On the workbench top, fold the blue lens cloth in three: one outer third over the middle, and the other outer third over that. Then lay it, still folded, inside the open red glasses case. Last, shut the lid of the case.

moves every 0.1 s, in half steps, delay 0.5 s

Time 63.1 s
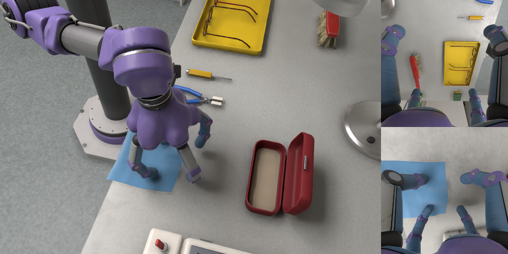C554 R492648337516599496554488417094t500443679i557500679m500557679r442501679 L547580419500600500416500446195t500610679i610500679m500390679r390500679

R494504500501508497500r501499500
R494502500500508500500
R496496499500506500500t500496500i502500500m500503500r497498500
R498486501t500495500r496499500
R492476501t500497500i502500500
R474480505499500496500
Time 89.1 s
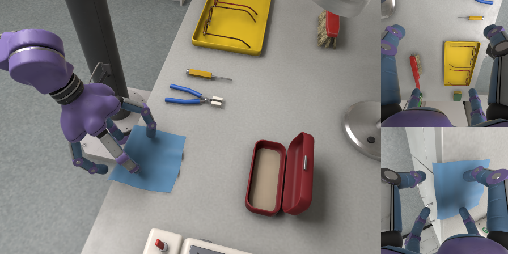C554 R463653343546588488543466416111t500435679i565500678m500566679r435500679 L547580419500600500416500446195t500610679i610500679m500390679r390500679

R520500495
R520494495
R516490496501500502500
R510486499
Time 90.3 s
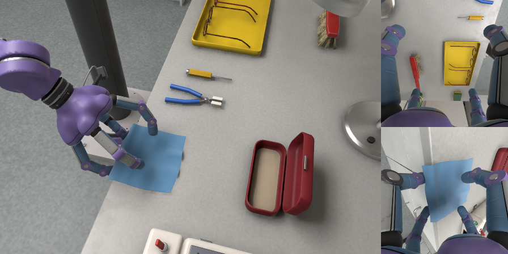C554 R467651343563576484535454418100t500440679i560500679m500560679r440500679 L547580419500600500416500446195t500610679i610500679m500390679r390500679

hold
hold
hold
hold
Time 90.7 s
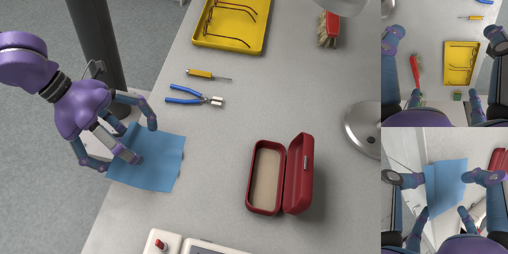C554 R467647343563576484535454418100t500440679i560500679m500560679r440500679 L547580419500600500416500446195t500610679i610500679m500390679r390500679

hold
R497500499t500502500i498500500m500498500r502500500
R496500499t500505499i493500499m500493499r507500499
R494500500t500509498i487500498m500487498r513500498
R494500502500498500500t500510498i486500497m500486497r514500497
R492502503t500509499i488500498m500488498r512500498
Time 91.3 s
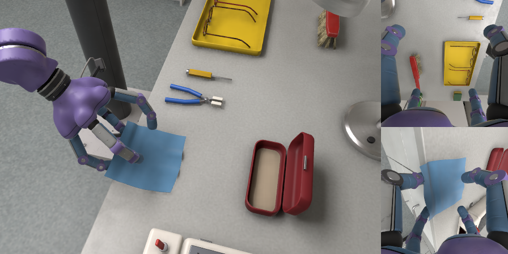C554 R467646343563576484535454418100t500440679i560500679m500560679r440500679 L547580419500600500416500446195t500610679i610500679m500390679r390500679

R492504503500498500500t500508499i491500498m500491498r509500498
R494504502501498502500t500507499i493500499m500492499r508500499
R494504502t500506499i493500499m500493499r507500499
R494504500501498502500t500505499m500494499r506500499
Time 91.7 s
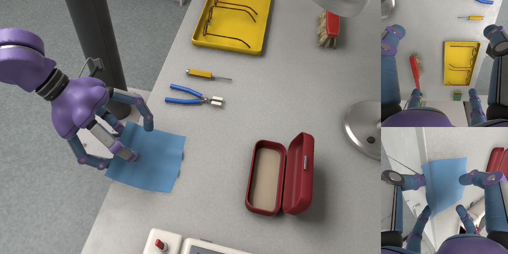C554 R466646343563576484535454418084t500447678i552500677m500551677r448500677 L547580419500600500416500446195t500610679i610500679m500390679r390500679

R494504500t500505500i495500500m500495500r505500500
R494506502501500502500t500505500i496500500m500496500r504500500
R494506502501500504500t500504500i495500500m500496500r504500500
Rt500504499i495500499m500495499r505500499
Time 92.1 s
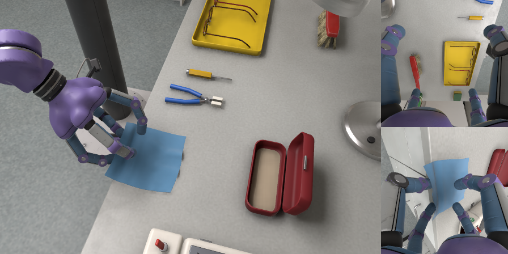C554 R465647343563577485536455419063t500457676i540500675m500539675r460500675 L547580419500600500416500446195t500610679i610500679m500390679r390500679

Rt500504499i495500499m500495499r505500499
Rt500504500
Ri497500500m500497500r503500500
Rt500503500i497500500m500497500r503500500
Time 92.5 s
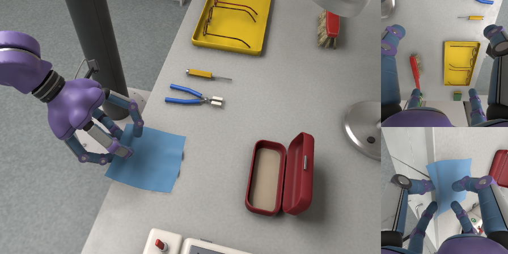C554 R463648343562577486537455419051t500463676i535500675m500534675r466500675 L547580419500600500416500446195t500610679i610500679m500390679r390500679

Rt500503500i497500500m500497500r503500500
R500498500t500503500i497500500m500497500r503500500
Rt500503500i497500500m500497500r503500500
Rt500503500i496500500m500497500r503500500
Rt500503499m500497499r503500499
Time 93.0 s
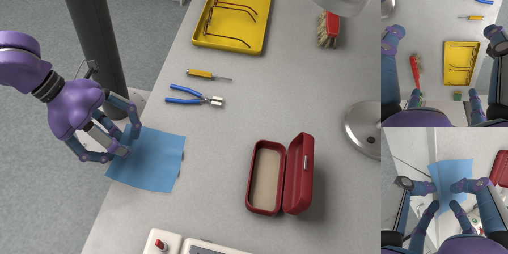C554 R463648343561578486538456419040t500469676i529500674m500528674r471500674 L547580419500600500416500446195t500610679i610500679m500390679r390500679

Rt500503499i496500499m500496499r504500499
hold
Rt500502500
Ri498500500m500498500r502500500
Rt500502500
Ri498500500m500498500r502500500
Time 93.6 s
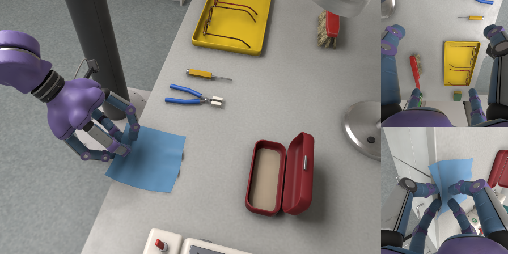C554 R463648343561578486538456419029t500474675i523500674m500523674r477500674 L547580419500600500416500446195t500610679i610500679m500390679r390500679

R502500499501500502500t500502500i498500500r502500500
R504502499502502512500t500502500m500498500
R506502498504502524500i498500500r502500500
R508502497507500531500t500502500m500498500r502500500
R508504497508500535500t500502500i498500500m500498500r502500500
R510506499506500536500m500498500r502500500
R510506499506500536500t500502500i498500499m500498499r502500499
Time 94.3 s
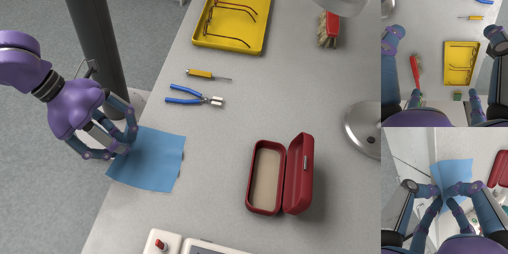C554 R463648343561578486538456419021t500478675i519500674m500519673r481500673 L547580419500600500416500446195t500610679i610500679m500390679r390500679

R508504499504500528500t500502500i497500499m500498499r502500499
R504500501502500516500
R500500500501502508500m500498500r502500500
Rt500501500
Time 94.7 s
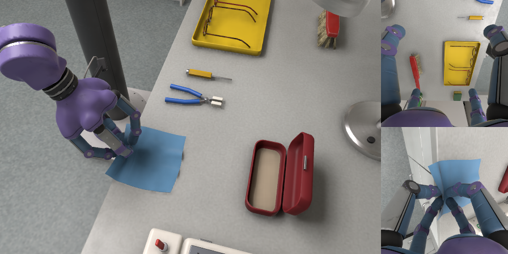C554 R464649343544589491546469417017t500480675i518500674m500517673r483500673 L547580419500600500416500446195t500610679i610500679m500390679r390500679

Ri499500500m500498500
Rt500502500r502500500
R500500500i498500500
Rm499498500
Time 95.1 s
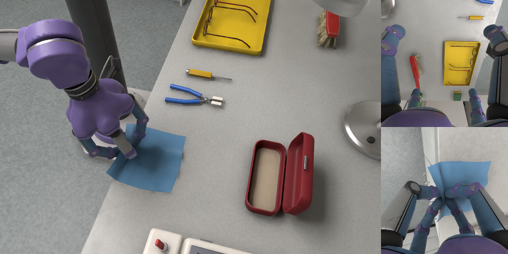C554 R465650343527596494551480416013t500482675i515500673m500515673r485500673 L547580419500600500416500446195t500610679i610500679m500390679r390500679

Rt500502500i498500500m499497499r503500499
hold
Ri498500500m499497499
Rt500502499i497500499m499496499r504501499
hold
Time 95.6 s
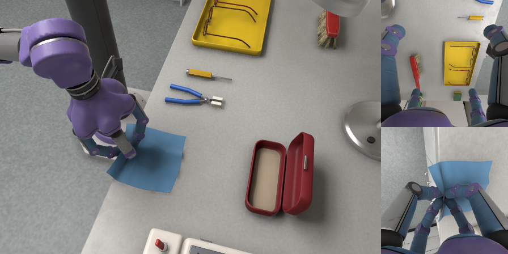C554 R465650343526596494550481416010t500484675i514500673m501513673r486500673 L547580419500600500416500446195t500610679i610500679m500390679r390500679

hold
Rt500503499i497500499m499496498r504501498
hold
hold
Ri496500499m499495498r505501498
Ri496500498
Rt500503499
hold
Rt500504498i495500498m499495497r505501497
Rm499494497r506501497
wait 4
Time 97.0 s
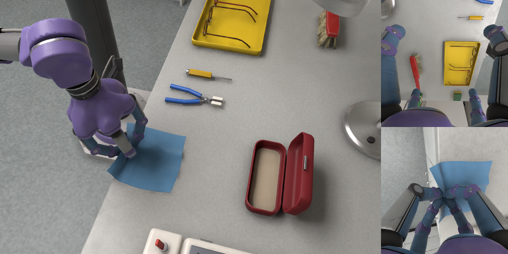C554 R465650343526596494550481416006t500486676i512500675m501512675r488498675 L547580419500600500416500446195t500610679i610500679m500390679r390500679

hold
hold
hold
hold
hold
hold
hold
hold
hold
hold
hold
Rr505502497
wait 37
R506494498501500504500
R510490499501500508500
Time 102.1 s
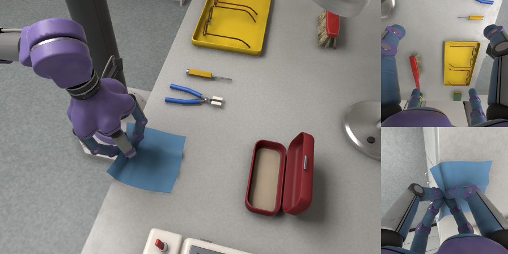C554 R465650343526596494550481416006t500486676i512501675m502512675r488498674 L547580419500600500416500446195t500610679i610500679m500390679r390500679

R512488498501500508500
R512488498501500508500
R513486495502500512500
R516484496503500514500
R516484496502500512500
R514488497502500512500
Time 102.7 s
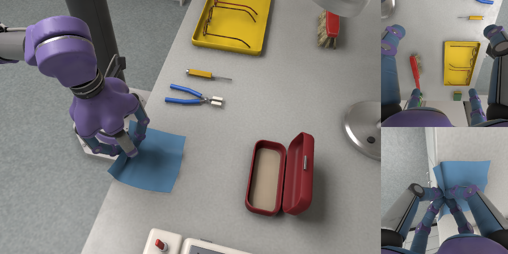C554 R466648343522597495551484415006t500486676i512501675m502512675r488498674 L547580419500600500416500446195t500610679i610500679m500390679r390500679

R510492499
R504496501
hold
hold
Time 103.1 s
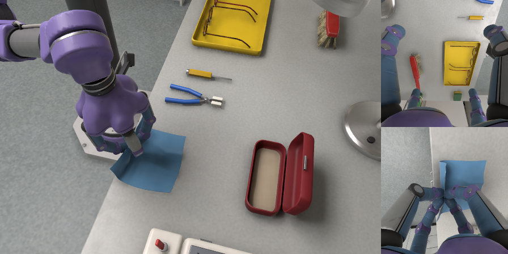C554 R469645342515599497552489415006t500486676i512501675m502512675r488498674 L547580419500600500416500446195t500610679i610500679m500390679r390500679

hold
hold
hold
hold
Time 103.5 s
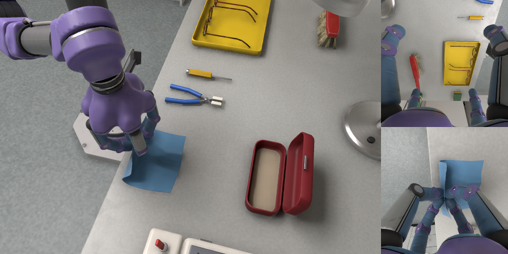C554 R470644342511599498552492415006t500486676i512500675m501512675r488498674 L547580419500600500416500446195t500610679i610500679m500390679r390500679

hold
hold
hold
hold
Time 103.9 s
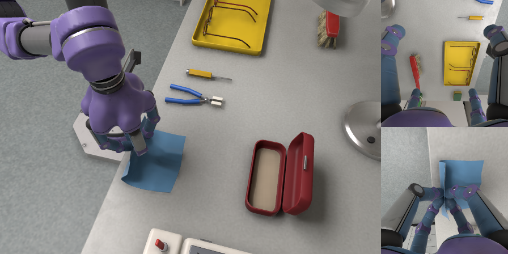C554 R470644342511599497552492415006t500486676i512500675m501512675r488498674 L547580419500600500416500446195t500610679i610500679m500390679r390500679

hold
hold
hold
hold
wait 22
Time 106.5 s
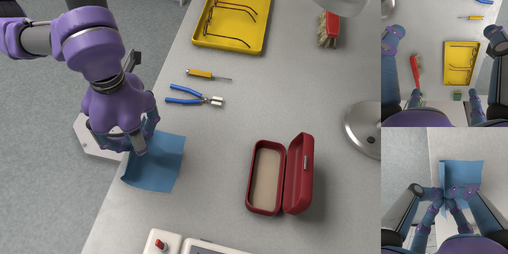C554 R470644342511599497552492415006t500486676i512500675m501512675r488498674 L547580419500600500416500446195t500610679i610500679m500390679r390500679

hold
hold
hold
hold
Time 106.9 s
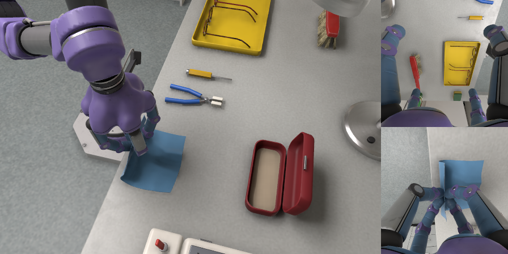C554 R470644342511599497552492415006t500486676i512500675m501512675r488498674 L547580419500600500416500446195t500610679i610500679m500390679r390500679

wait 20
R506500500
R512502498501500502500
R518504496501500504500
R520504495499500504500
R521510494499500504500
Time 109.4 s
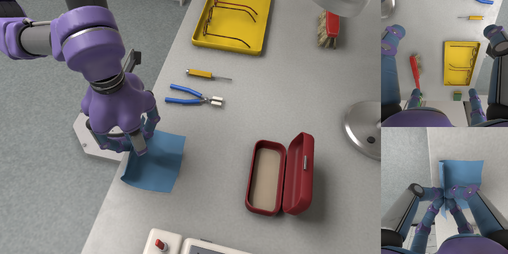C554 R470644342511599497552492415006t500486676i512500675m501512675r488498674 L547580419500600500416500446195t500610679i610500679m500390679r390500679

R520512495499500504500
R518516498501500504500
R516514496
R512512498t500500499i499500499m499498499r501502500
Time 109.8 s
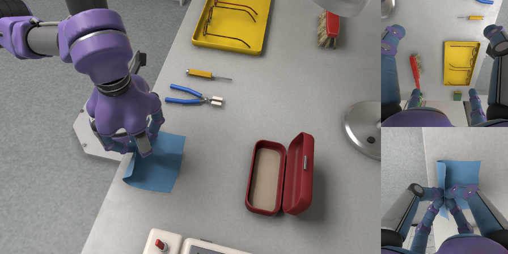C554 R473645341509600498552494415006t500486676i512500675m501512675r488498674 L547580419500600500416500446195t500610679i610500679m500390679r390500679

R508506497498500501500t500493502i507500502m499507502r492502503
R510498499497500497500t500481503i523500504m499522504r477502504
R516496496497500492500t500480503m500524503r475501504
R521496494499500490500m500517502r483500502
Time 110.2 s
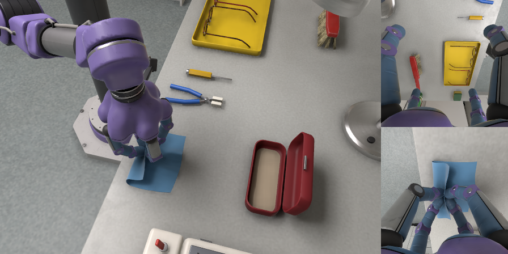C554 R476647340506600499553496415006t500486676i512500675m501512675r488498674 L547580419500600500416500446195t500610679i610500679m500390679r390500679

R527496492499500492500i507500501
R529498492498500494500
R530500494
R520500497
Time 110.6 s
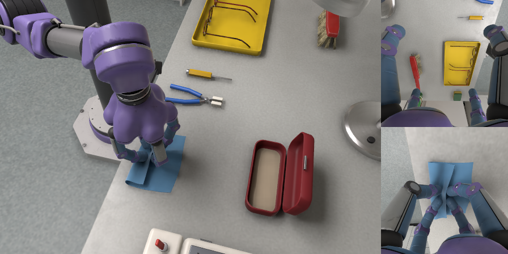C554 R479648340507600498553495415030t500474678i524500677m500524678r476500677 L547580419500600500416500446195t500610679i610500679m500390679r390500679

hold
hold
hold
hold
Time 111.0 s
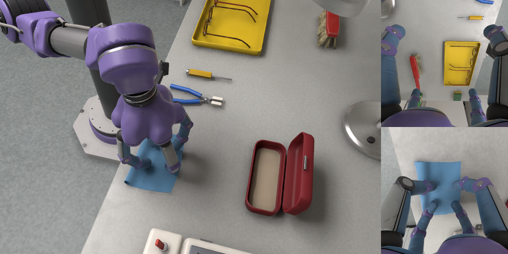C554 R485648338512599497552491415051t500465679i535500679m500536679r464500679 L547580419500600500416500446195t500610679i610500679m500390679r390500679

R494490500
R488484502501500502500
R482488504501500510500
R479500506504500518500
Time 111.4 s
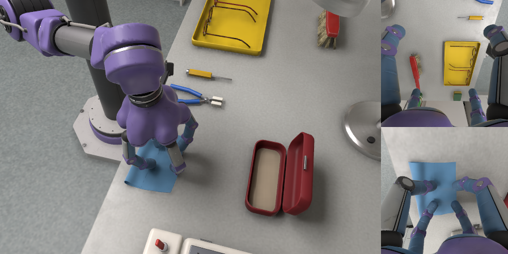C554 R486648338512599497552491415051t500465679i535500679m500536679r464500679 L547580419500600500416500446195t500610679i610500679m500390679r390500679

R482508504504500518500
R485512501502500512500
R492516501502500506500
R498518501
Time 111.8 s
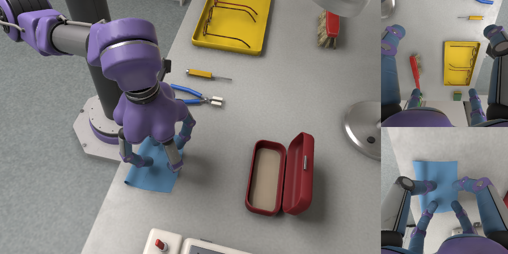C554 R485646338511599497552492415051t500465679i535500679m500536679r464500679 L547580419500600500416500446195t500610679i610500679m500390679r390500679

R501512502
hold
R500500500
hold
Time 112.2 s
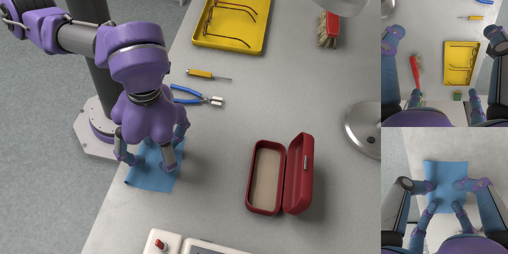C554 R481647339501600499553499415051t500465679i535500679m500536679r464500679 L547580419500600500416500446195t500610679i610500679m500390679r390500679

hold
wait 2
R500504500
R500508500
R500510500
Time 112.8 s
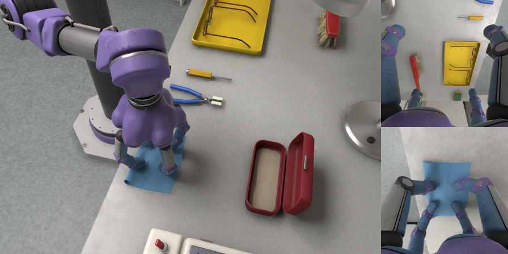C554 R481649339501600500553500415051t500465679i535500679m500536679r464500679 L547580419500600500416500446195t500610679i610500679m500390679r390500679

hold
Rt500499500
Ri501500500
hold
Rt500499501
R501510502500498500500
R499510503500488500500r499501501
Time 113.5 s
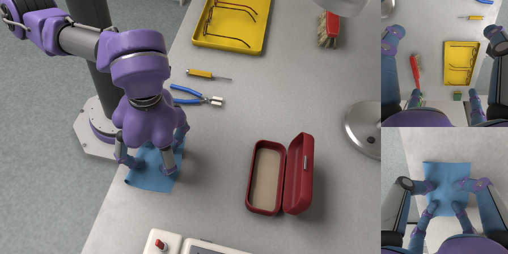C554 R481650339500600500553500415051t500465679i535500679m500536679r464500678 L547580419500600500416500446195t500610679i610500679m500390679r390500679

R498508501500476500500
R497508499500468500500
R497508499500462500500t500498501
R498508501500460500500
R498508501500460500500r498501502
R498508501500462500500t500498501
R498508501500462500500
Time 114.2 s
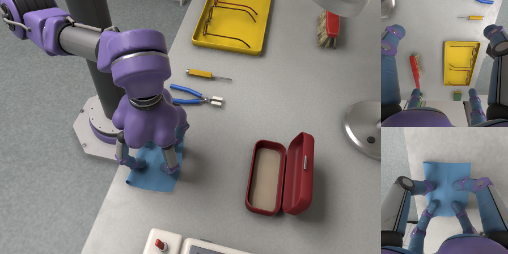C554 R481650339500600500560500420051t500465679i536500679m500535679r465500678 L547580419500600500416500446195t500610679i610500679m500390679r390500679

R498508501500460500500t500498501
R498508501500460500500r497502501
R498508501502460499500
R500508500502460499500r496502501
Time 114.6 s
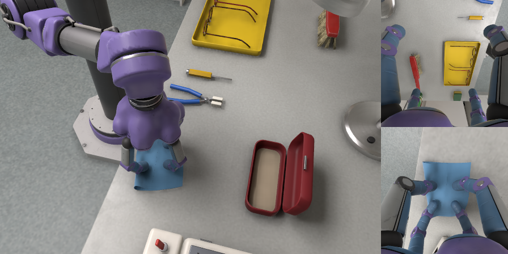C554 R481650339500600500579500439051t500465679i536500679m500535679r465500679 L547580419500600500416500446195t500610679i610500679m500390679r390500679

R499508498500460500500
R498508501500460500500
R498508501502460499500
R498506501502460499500r497501501
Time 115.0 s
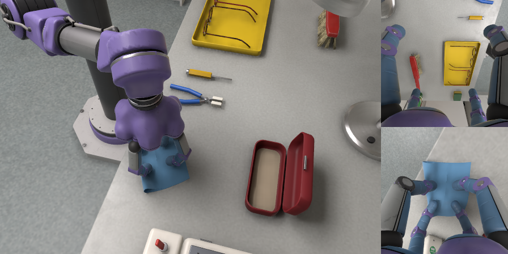C554 R480650339500600500593500464052t500464679i536500679m500535679r466499679 L547580419500600500416500446195t500610679i610500679m500390679r390500679

R500506500502460499500t500498500
R500508500500462500500
R500508500500462500500
R499506503502460499500
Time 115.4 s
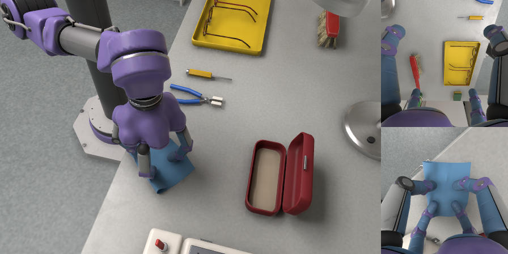C554 R480650339499600500600501492052t500464679i536500679m500535679r464500679 L547580419500600500416500446195t500610679i610500679m500390679r390500679

R498508501502460499500r497502501
R498508501500460500500
R501506502500460500500t500500501
R501506502503460501500
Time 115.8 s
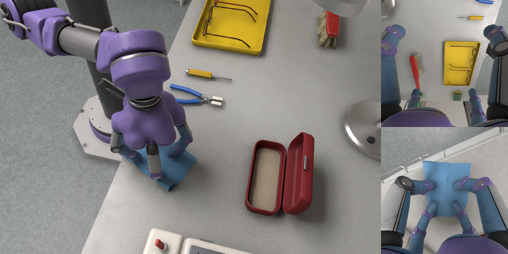C554 R480650338500600500598501520052t500463679i536500679m500535679r464500679 L547580419500600500416500446195t500610679i610500679m500390679r390500679

R500506500503460501500
R500508500502460499500
R499508503500462500500
R499506503500462500500t500499500
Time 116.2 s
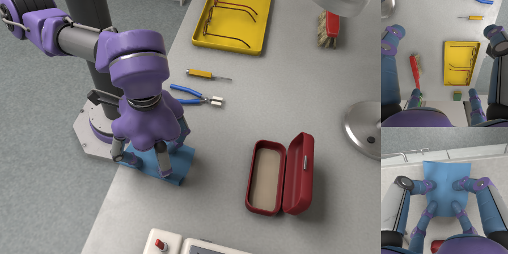C554 R480650338500600499588500547052t500463679i536500679m500535679r464500679 L547580419500600500416500446195t500610679i610500679m500390679r390500679

R501506502502460499500r499501501
R500506500503460501500
R500508500501460502500
R501506502500460500500
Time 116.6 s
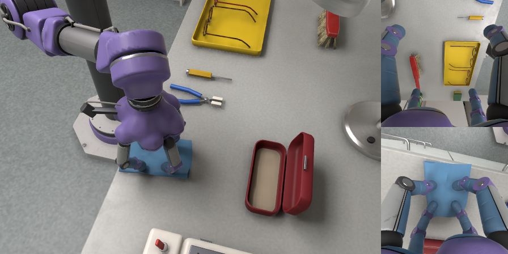C554 R480650338500600500573500568051t500464679i536500679m500535679r464500679 L547580419500600500416500446195t500610679i610500679m500390679r390500679

R499506503502460499500
R498506501503460501500
R500506500501460502500
R501506502501460502500
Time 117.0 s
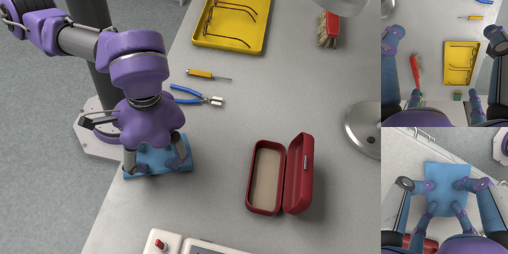C554 R480650339500600500549500587051t500464679i536500679m500535679r464500679 L547580419500600500416500446195t500610679i610500679m500390679r390500679

R499506503501462502500
R499506503500462500500
R498506501500460500500
R498506501501460502500
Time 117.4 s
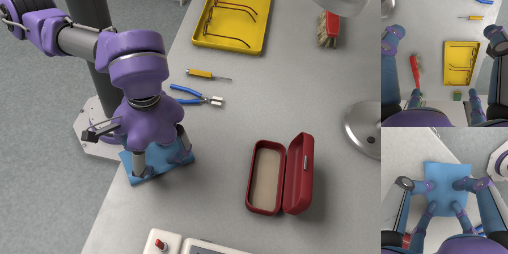C554 R480650338500600500522500598052t500464679i536500679m500535679r464500679 L547580419500600500416500446195t500610679i610500679m500390679r390500679

R500506500501460502500
R501506502501460502500r498502502
R499506503501460502500
R498506501501462502500
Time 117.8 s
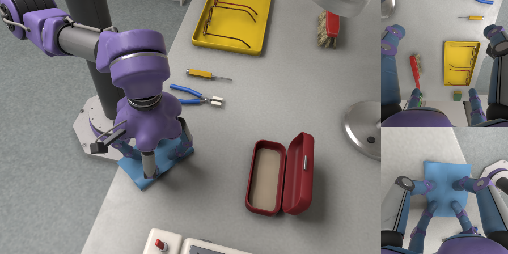C554 R480650339500600499494501600052t500464679i536500679m500535679r464500679 L547580419500600500416500446195t500610679i610500679m500390679r390500679

R498506501501466502500
R498506501501474502500r496502501
R499506503500484500500
Rt500501500
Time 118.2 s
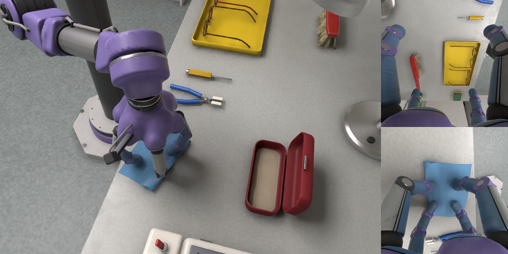C554 R480650339500600500465500594052t500464679i536500679m500535679r465500679 L547580419500600500416500446195t500610679i610500679m500390679r390500679

hold
hold
hold
R492504503t500499500
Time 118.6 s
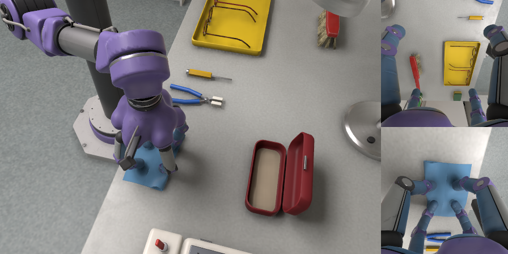C554 R480650339500600500445500584052t500464679i536500679m500535679r465500679 L547580419500600500416500446195t500610679i610500679m500390679r390500679

R480504505501502502500r496501501
R470504506
R466504506499502503500r497501501
R467506508r499501501
R469506507501502502500
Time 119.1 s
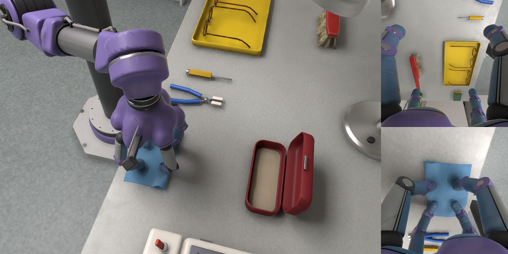C554 R480650339501600500442501581051t500465679i536500679m500535679r464500679 L547580419500600500416500446195t500610679i610500679m500390679r390500679

R474506505r500501501
hold
Rr501501501
hold
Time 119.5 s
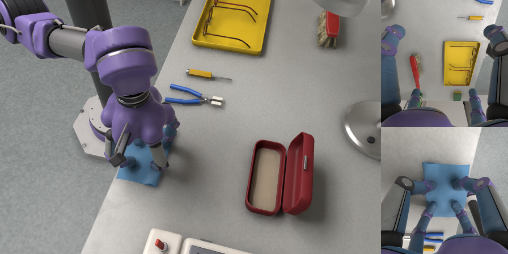C554 R475650340500600499443501582052t500464679i536500679m500535679r462500679 L547580419500600500416500446195t500610679i610500679m500390679r390500679

hold
Rr500501500
R496506499
R494506500r500501500
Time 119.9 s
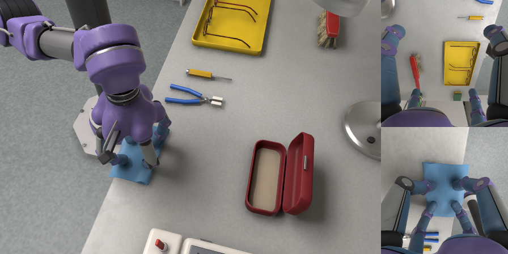C554 R471650341501600500444501583052t500464679i536500679m500535679r463500679 L547580419500600500416500446195t500610679i610500679m500390679r390500679

R492506501t500498500i502500500m500503500r497501500
R494502500t500497500
R496496499t500493500i506500500m500506500r492501501
R492488501499502498500t500495500r492501501
R486484503498502494500t500495500i506500500m500506500r492500500
R477492508497504486500t500494500i508500500m500508500r493499499
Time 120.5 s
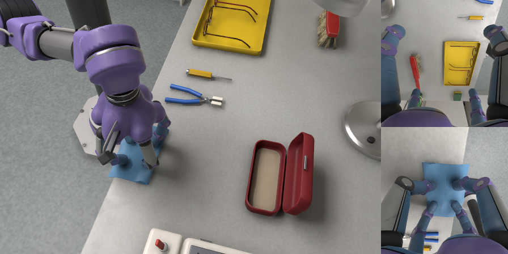C554 R471650341501600500444500583052t500464679i536500679m500535679r464500679 L547580419500600500416500446195t500610679i610500679m500390679r390500679

R474500511496508476500r496499499
R470508511495508468500t500493500i508500500m500508500r494499500
R474514509494504466500
R477518508494502464500
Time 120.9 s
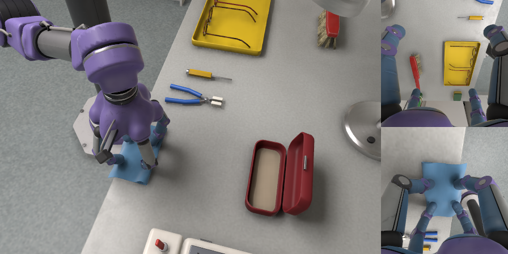C554 R469649341501600500444501583063t500458679i540500679m500540679r458501679 L547580419500600500416500446195t500610679i610500679m500390679r390500679

R482518504494500464500
R484518504494500464500
R488518502494500466500
R490516501494500466500
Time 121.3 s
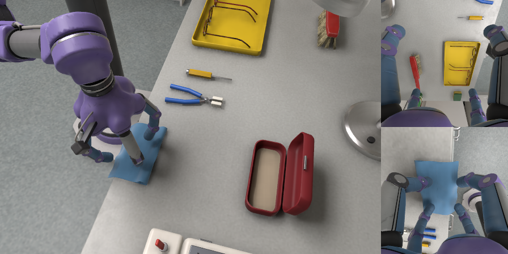C554 R465648343516599495449512585077t500452679i548500679m500548679r452500679 L547580419500600500416500446195t500610679i610500679m500390679r390500679

R492514501492498465500
R494512500492498467500
R496510499493500469500
R501508497495500474500
